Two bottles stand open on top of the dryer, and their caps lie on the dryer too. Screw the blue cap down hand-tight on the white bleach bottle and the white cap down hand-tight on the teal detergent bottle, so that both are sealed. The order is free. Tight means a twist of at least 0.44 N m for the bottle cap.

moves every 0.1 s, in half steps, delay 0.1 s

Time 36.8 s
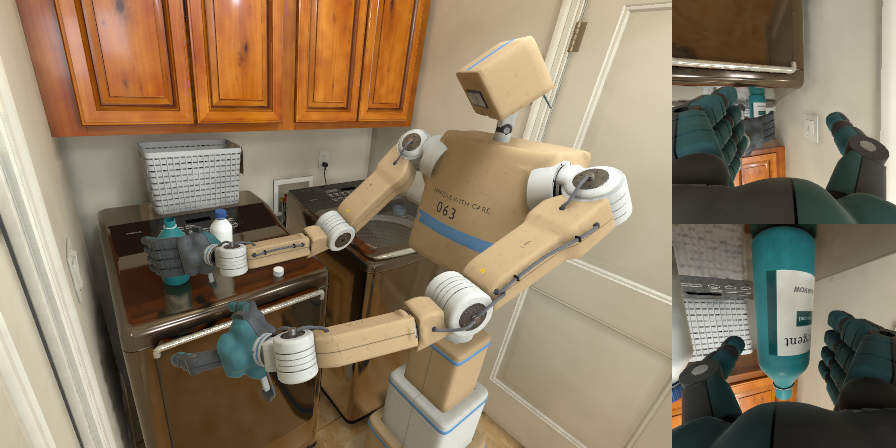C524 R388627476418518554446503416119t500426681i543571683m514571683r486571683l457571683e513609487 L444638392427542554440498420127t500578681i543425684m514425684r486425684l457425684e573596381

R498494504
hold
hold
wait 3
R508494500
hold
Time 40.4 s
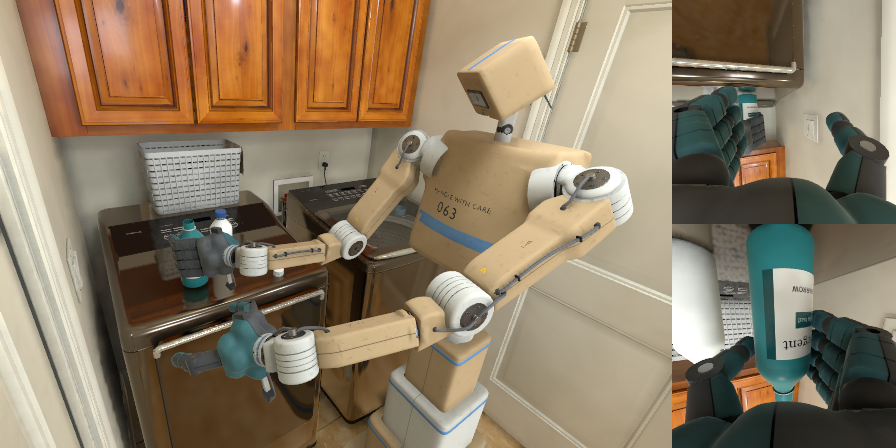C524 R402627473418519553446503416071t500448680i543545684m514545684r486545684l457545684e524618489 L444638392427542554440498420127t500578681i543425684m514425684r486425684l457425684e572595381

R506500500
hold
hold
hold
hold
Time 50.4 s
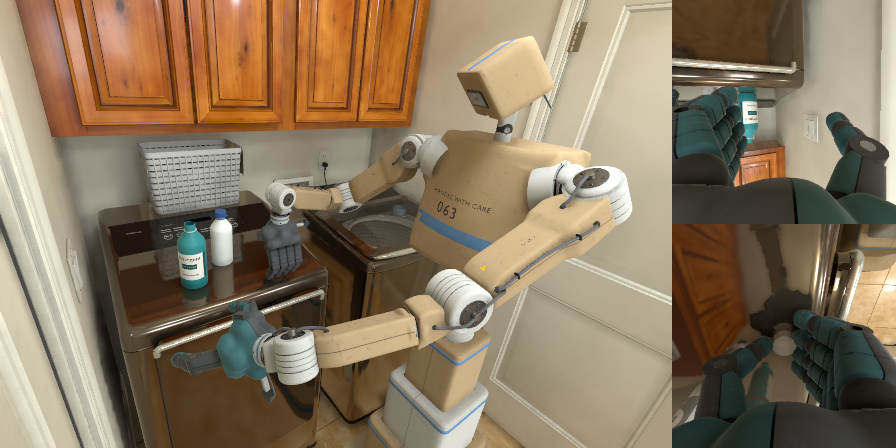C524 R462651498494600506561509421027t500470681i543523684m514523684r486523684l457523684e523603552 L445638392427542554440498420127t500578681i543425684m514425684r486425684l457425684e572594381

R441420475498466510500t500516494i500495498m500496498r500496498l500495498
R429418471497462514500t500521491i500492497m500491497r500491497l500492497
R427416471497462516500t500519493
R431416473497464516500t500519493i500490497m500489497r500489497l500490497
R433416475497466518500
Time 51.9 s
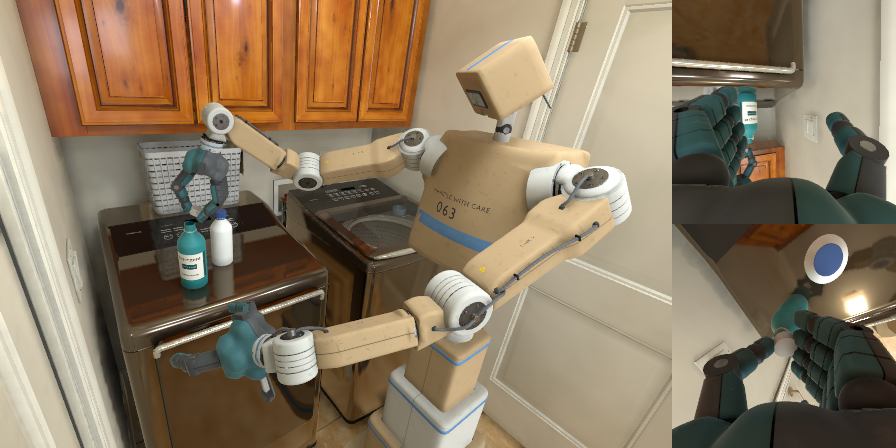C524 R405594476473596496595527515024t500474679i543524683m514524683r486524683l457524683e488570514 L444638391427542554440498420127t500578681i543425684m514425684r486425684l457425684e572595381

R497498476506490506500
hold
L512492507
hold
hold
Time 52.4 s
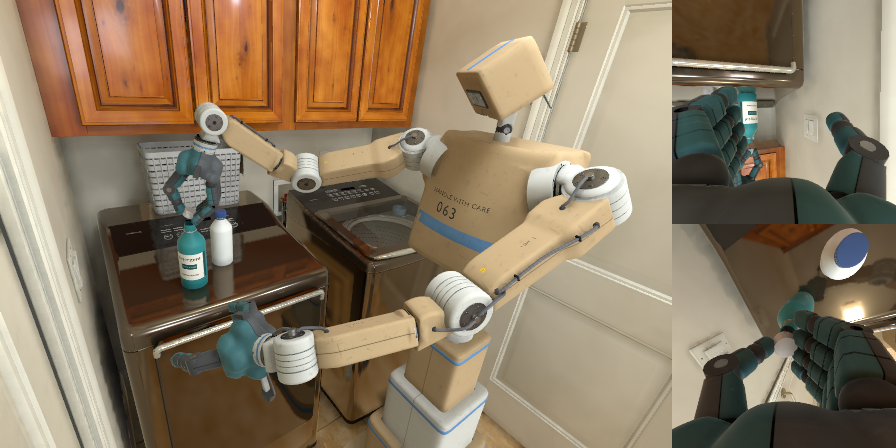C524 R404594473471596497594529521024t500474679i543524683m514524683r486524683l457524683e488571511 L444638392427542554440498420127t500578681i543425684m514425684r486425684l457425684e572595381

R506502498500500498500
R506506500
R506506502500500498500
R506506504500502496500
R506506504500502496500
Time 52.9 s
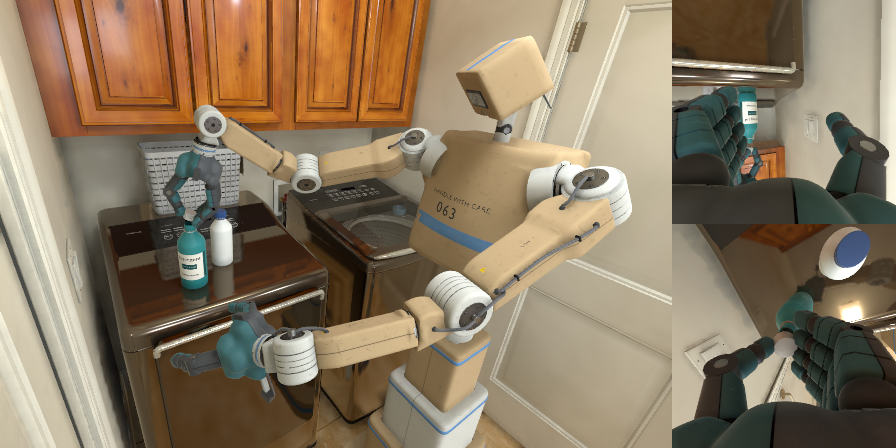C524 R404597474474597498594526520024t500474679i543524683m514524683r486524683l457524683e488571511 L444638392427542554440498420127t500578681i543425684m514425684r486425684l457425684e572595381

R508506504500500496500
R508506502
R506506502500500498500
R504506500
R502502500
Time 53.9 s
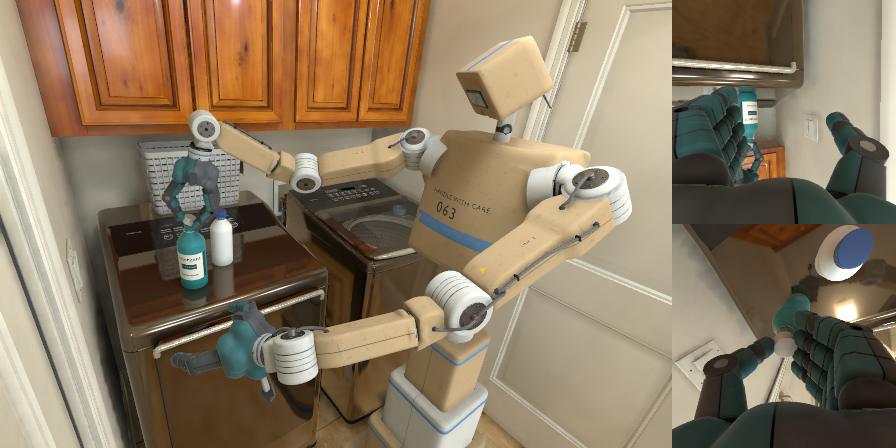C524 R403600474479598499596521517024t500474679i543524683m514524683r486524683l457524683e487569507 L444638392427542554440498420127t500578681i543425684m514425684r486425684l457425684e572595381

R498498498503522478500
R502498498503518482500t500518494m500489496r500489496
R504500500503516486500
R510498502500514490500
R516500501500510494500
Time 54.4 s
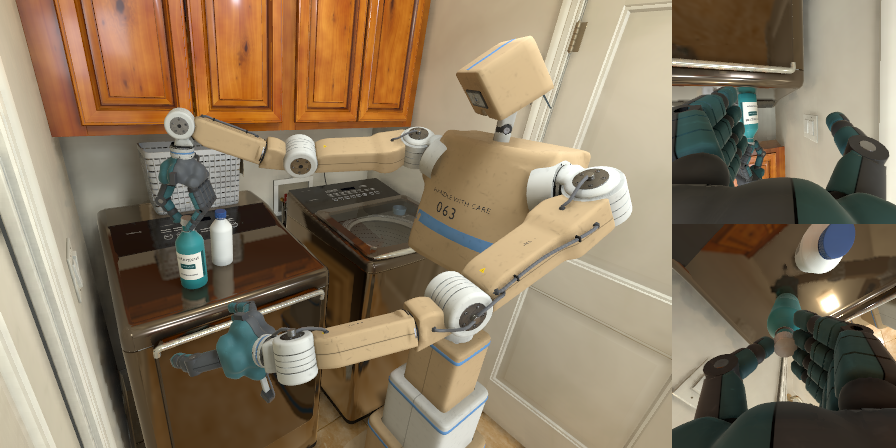C524 R401601474497600502600503501024t500474679i543523683m514524683r486524683l457523683e484551493 L444638392427542554440498420127t500578681i543425684m514425684r486425684l457425684e572595381

R516502503
R516504503500502500500
R516506505
R518506501
R518508503
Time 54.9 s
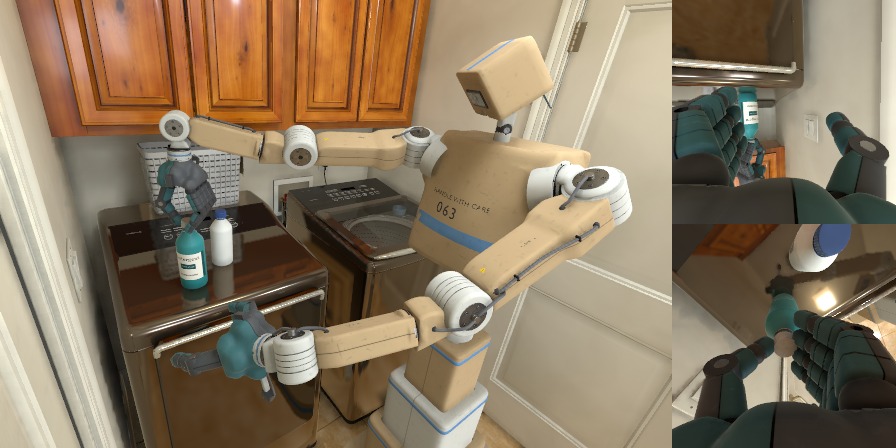C524 R401604474499600503600501498024t500474679i543523683m514523683r486523683l457523683e484548491 L444638392427542554440498420127t500578681i543425684m514425684r486425684l457425684e572595381

R518504503
R518504505
hold
hold
R516508505502506504500
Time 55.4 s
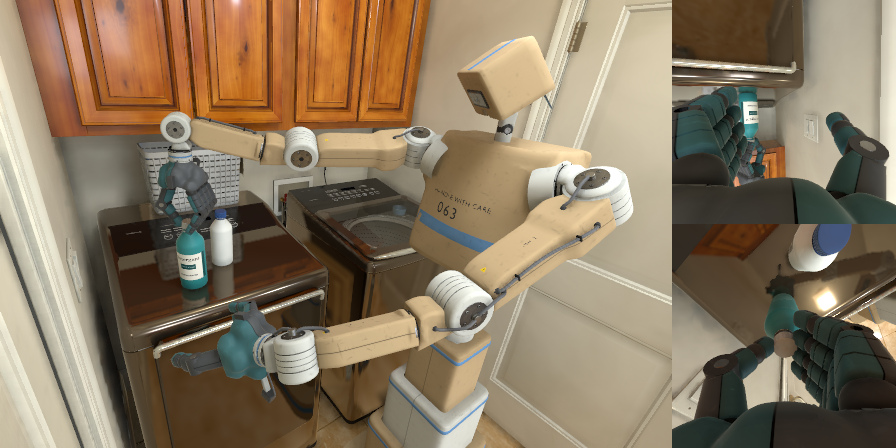C524 R402604474499600503600501498024t500473679i543523683m514523683r486523683l457523683e484548491 L445638392427542554440498420127t500578681i543425684m514425684r486425684l457425684e572595381

R520510507504518504500
R520512507502550504500
R516510503500582506500
R512510503500598508500
R510510502500602508500
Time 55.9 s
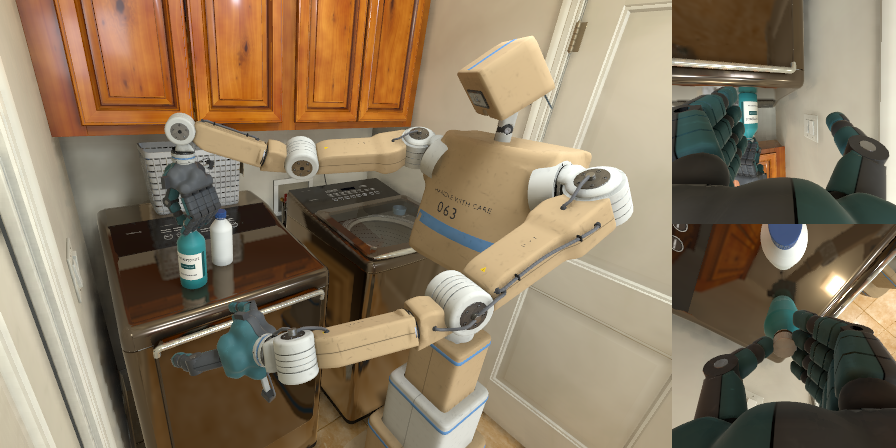C524 R403604474495600506579507440024t500472680i543522683m514522683r486522683l457522683e485556494 L445638392427542554440498420127t500578681i543425684m514425684r486425684l457425684e572595381

R510510502498600506500
R510510502496600506500
R510510502496600506500
R510510502498600506500
R510510502498602506500
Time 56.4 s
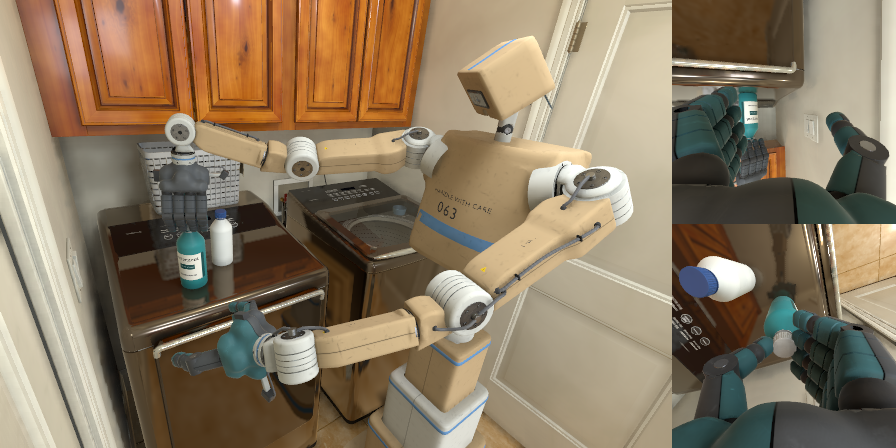C524 R402605474495600506507506400024t500472680i543522683m514522683r486522683l457522683e485555494 L445638392427542554440498420127t500578681i543425684m514425684r486425684l457425684e572595381

R510508502498600506500
R510510504496600506500
R510510504496602506500
R512510507498602504500
R512510505496602504500
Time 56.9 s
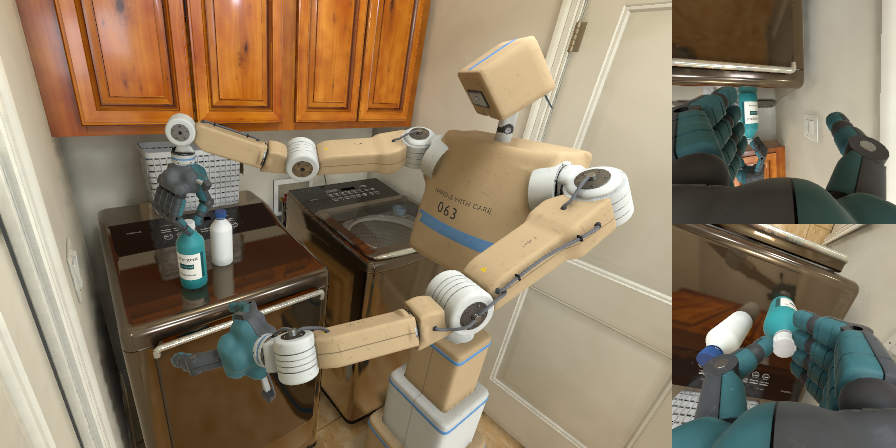C524 R402605474495600506424500435024t500472680i543522683m514522683r486522683l457522683e485555493 L445638392427542554440498420127t500578681i543425684m514425684r486425684l457425684e572595381

R512510505496602504500
R512510507496600504500
R512510507496600504500
R514510507496602504500
R514510507496602504500
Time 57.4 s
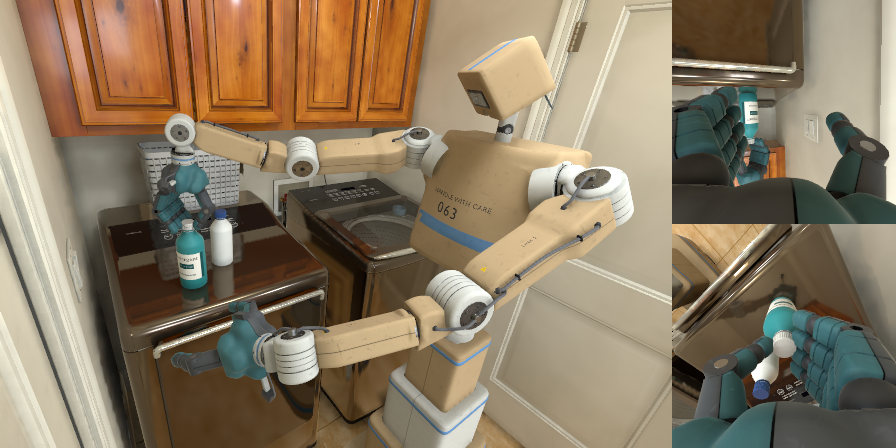C524 R402605474494600506403493523024t500472680i543522683m514522683r486522683l457522683e485556494 L445638392427542554440498420127t500578681i543425684m514425684r486425684l457425684e572595381

R514510505496600504500
R514510505494600504500
R514510505494596504500
R512508507496576502500
R512508505498552502500
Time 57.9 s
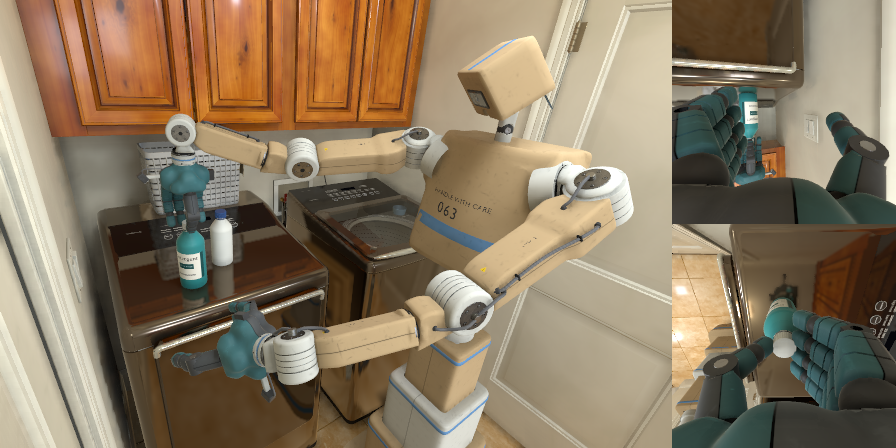C524 R402605475495600507459491591024t500472680i543522683m514522683r486522683l457522683e485556494 L445638392427542554440498420127t500578681i543425684m514425684r486425684l457425684e572595381

R514510503498528500500
hold
R512508505
hold
hold
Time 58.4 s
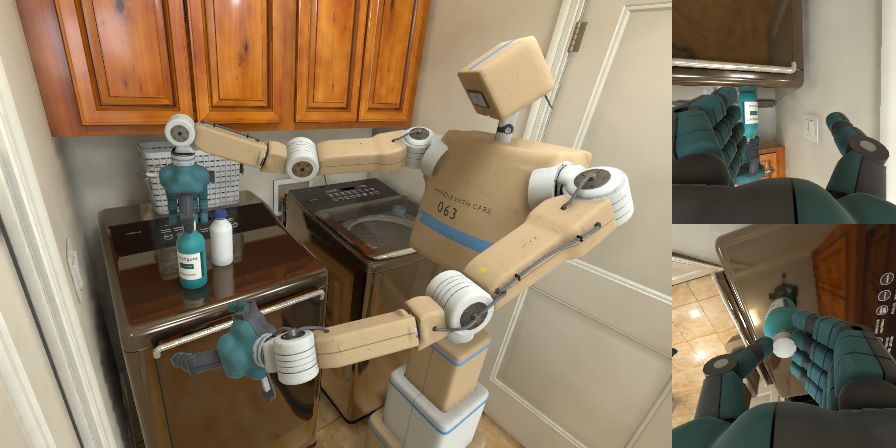C524 R402605475495600507466491594024t500472680i543522683m514522683r486522683l457522683e485556494 L445638392427542554440498420127t500578681i543425684m514425684r486425684l457425684e572595381

R510500502
R508488498
R513478487
R521466469496498500500
R533458437494494500500
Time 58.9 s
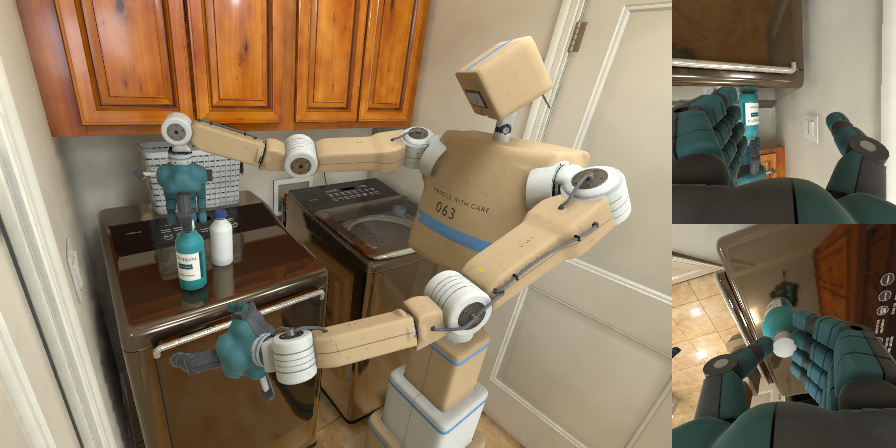C524 R402603472496600506465493593024t500472680i543522683m514523683r486523683l457522683e485553491 L444638392427542554440498420127t500578681i543425684m514425684r486425684l457425684e572595381

R544460412492492498500
R549470396492490496500
R549482394492486496500
R549494400492484498500
R551502402490484498500 L510492506
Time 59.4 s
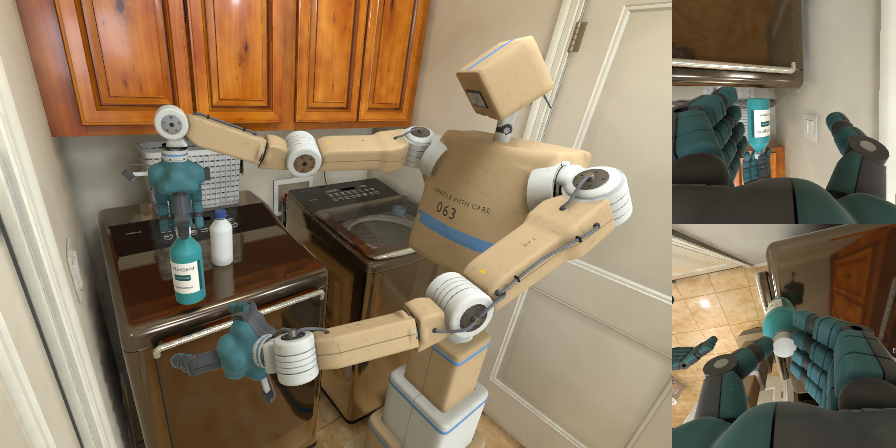C524 R411598441499600499453500588024t500472680i543522683m514522683r486522683l457522683e487549478 L444638391427542554440498420127t500578681i543425684m514425684r486425684l457425684e573595381

R552504404490482500500
R556506404492480500500
R561510403492480500500
R565510403492478500500
R572506409494476500500
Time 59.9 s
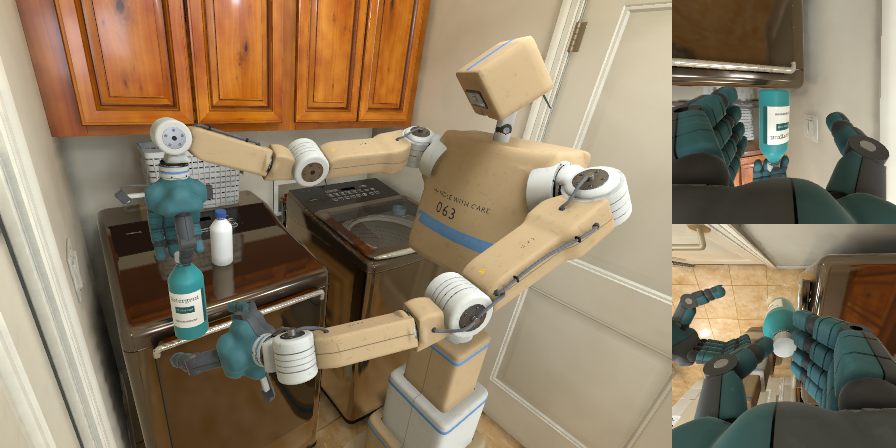C524 R424602414501600493437506577024t500472680i543522683m514522683r486522683l457522683e492552465 L444638392427542554440498420127t500578681i543425684m514425684r486425684l457425684e573596381

R576500419496478500500 L512492505
R577496431498480498500
R575496441498482496500
R560494455498486498500
R545498470498492498500
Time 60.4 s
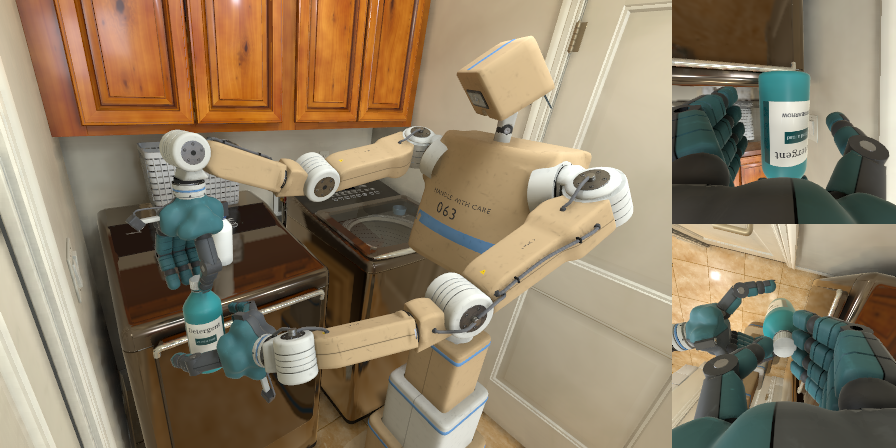C524 R439603397503600493426507567024t500472680i543522683m514523683r486522683l457522683e499559456 L444638392427542554440498420127t500578681i543425684m514425684r486425684l457425684e573596382

R527496487498496498500
R514496499
hold
hold
R510492504 Lt500499500i500502500m500502500r500502500l500502500
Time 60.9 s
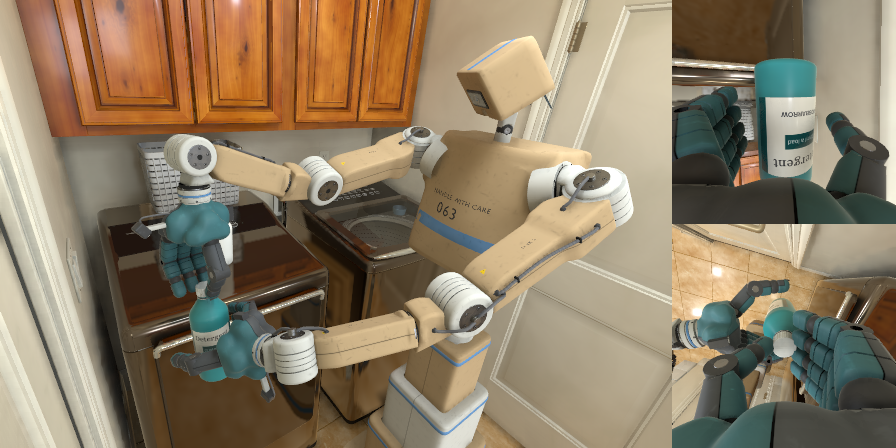C524 R441603395504600492425508565024t500472680i543522683m514522683r486522683l457522683e499559455 L444638392427542554440498420127t500578681i543425684m514425684r486425684l457425684e573596382

Lt500493500i500507500m500507500r500507500l500507500
Lt500490500i500511500m500511500r500511500l500511500
Lt500490500i500511500m500511500r500511500l500511500
Lt500490500i500511500m500511500r500511500l500511500
L512492505t500490500i500511500m500511500r500511500l500511500
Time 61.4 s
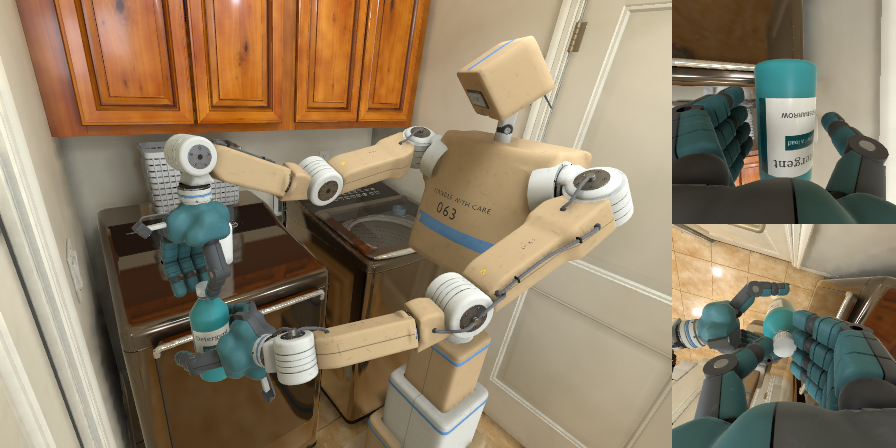C524 R441603395504600492425508566024t500472680i543522683m514522683r486522683l457522683e499559455 L444638392427542554440498420102t500567681i543439684m514439684r486439684l457439684e573596382

Lt500490500i500511500m500511500r500511500l500511500
Lt500490500i500511500m500511500r500511500l500511500
Lt500490500i500511500m500511500r500511500l500511500
Lt500489500i500511500m500511500r500511500l500511500
Lt500489500i500505500m500505500r500505500l500505500
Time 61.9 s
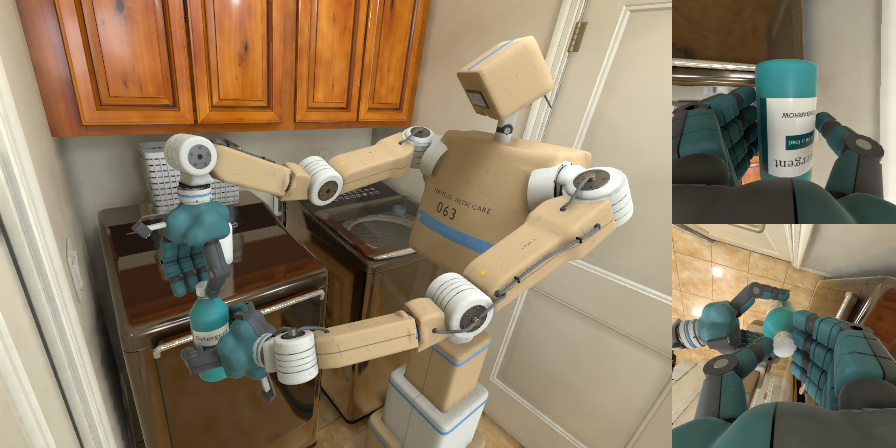C524 R441603395504600492425508566024t500472680i543522683m514522683r486522683l457522683e499559455 L444638392427542554440498420076t500556681i543454684m514454684r486454684l457454684e573596382

Lt500489499i500505499m500505499r500505499l500505499
Lt500494499r500503499l500503499
Lt500486498i500507499m500507499r500507499l500507499
R510492502498502500500 Lt500478496i500510498m500510498r500510498l500510498
R510492502500514498500
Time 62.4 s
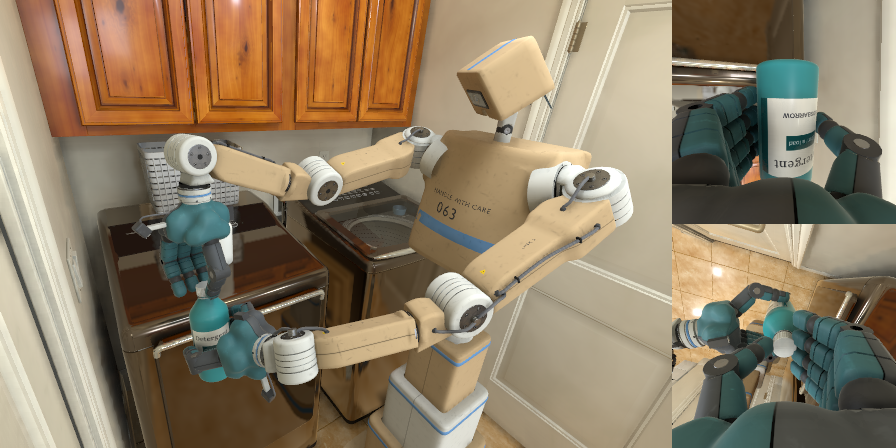C524 R441603395504600492426509567024t500472680i543522683m514522683r486522683l457522683e499560455 L444638392427542554440499420069t500552680i543457683m514457683r486457683l457457683e573596382

R510494504500526496500 Lt500476496i500512498m500512498r500511498l500511498
R510494504500532498500 Lt500477496
R510494504500532498500
R510492502502532496500 L512492505i500511499m500511499
R508492502502532496500
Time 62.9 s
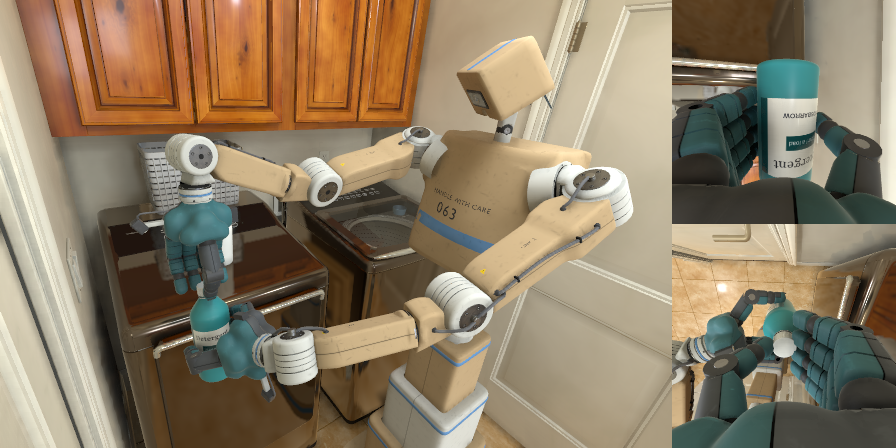C524 R441603395505600492448509585024t500472680i543522683m514522683r486523683l457522683e499560455 L445638392428542555439499421069t500552680i543457683m514457683r486457683l457457683e572595381

R510494502500532498500
R510494504500534498500
R508494504500536498500
R508494504500534496500
R508494504500526498500
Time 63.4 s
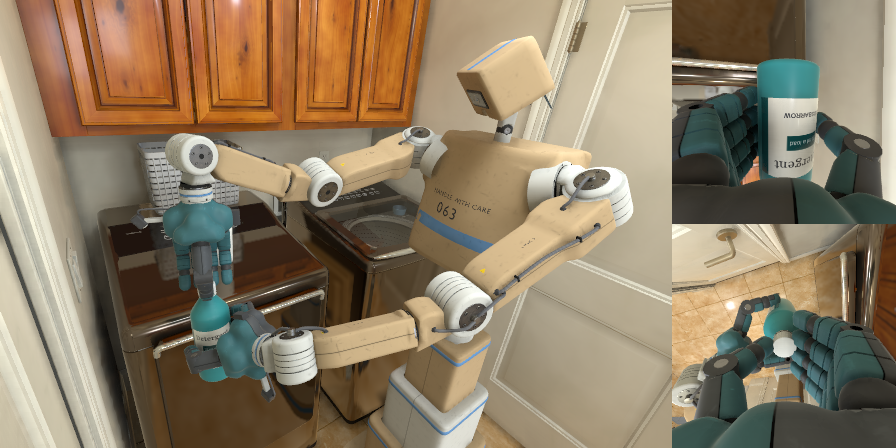C524 R442603395505600492474509596024t500472680i543522683m514522683r486523683l457522683e499560455 L445638392428542555439499421069t500552680i543458683m514458683r486458683l457458683e572595381

R508492502500518498500 Lt500478497i500510499m500510499
R508494502500514498500
R508494502500514500500 Lt500479497i500508499m500508499r500508499l500508499
R508494504500514500500 Lt500480497
R506494504500514500500
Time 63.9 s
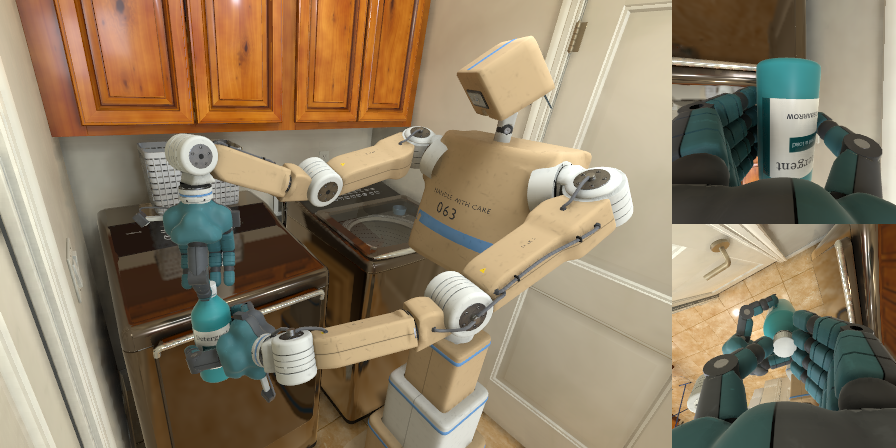C524 R442603395505600492484509598024t500472680i543522683m514522683r486523683l457522683e499560455 L445638392428542556438500421067t500552680i543459683m514459683r486459683l457459683e572595381

R506494504500514500500 Lt500481498
R506494504500514500500
R508494504500514500500 Lt500482498i500507499m500507499r500507499l500507499
R510492504500498500500 L512492505500500500500
hold
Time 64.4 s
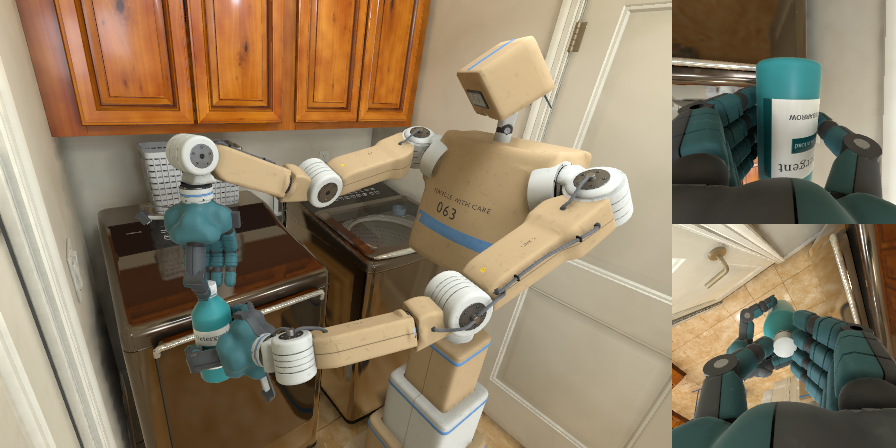C524 R442603395505600492489509599024t500472680i543523683m514523683r486523683l457522683e499561455 L445638392429543556438500422067t500552680i543459683m514459683r486459683l457459683e571593381

hold
hold
hold
Lt500486498i500505499m500505499r500505499l500505499
Lt500495500i500502500m500502500r500502500l500502500
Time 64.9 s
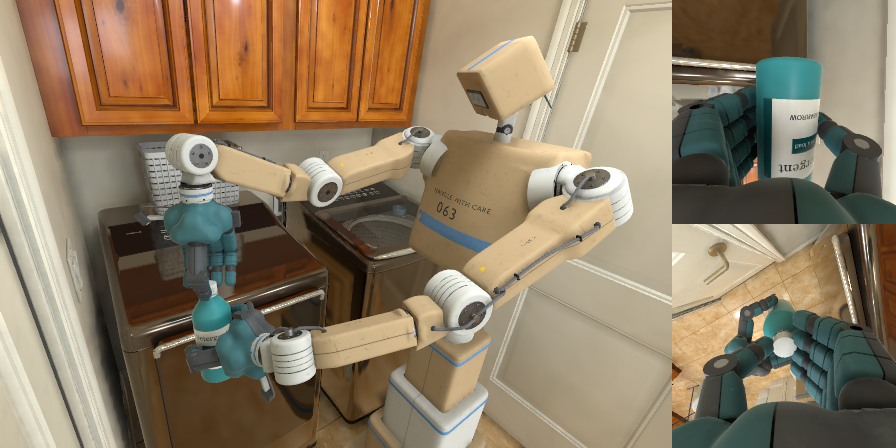C524 R442603395505600492488509599024t500472680i543523683m514523683r486523683l457522683e499561455 L445638392429543556438500422067t500552680i543459683m514459683r486459683l457459683e571594381

Lt500501500i500499500m500499500r500499500l500499500
Lt500501500i500499500m500499500r500499500l500499500
Lt500502500i500498500m500498500r500498500l500498500
Lt500502500i500497500m500497500r500497500l500497500
Lt500505500i500493500m500492500r500493500l500493500
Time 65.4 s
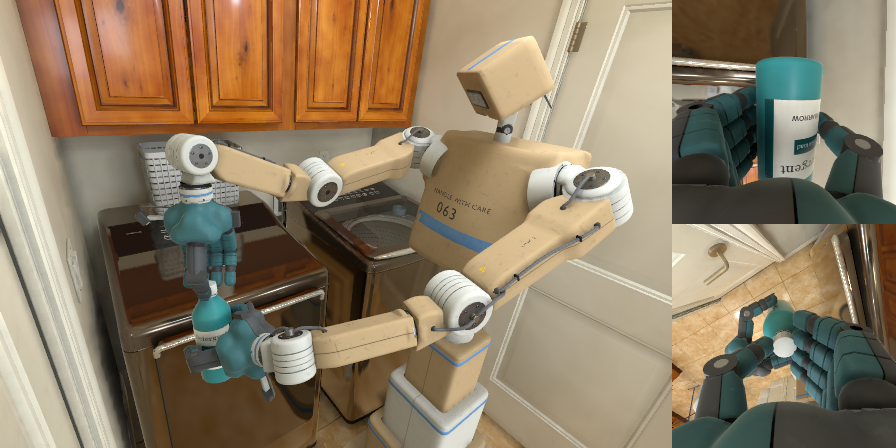C524 R442603395505600492489509599024t500472680i543522683m514523683r486523683l457522683e499560455 L445638392429543556438500421074t500555680i543456683m514456683r486456683l457456683e572594381

Lt500512500i500486500m500483500r500486500l500486500
Lt500519499i500482500m500481500r500482500l500482500
Lt500520499i500481500m500481500r500481500l500481500
Lt500519500i500482500m500482500r500482500l500482500
Lt500512500i500487500m500487500r500487500l500487500
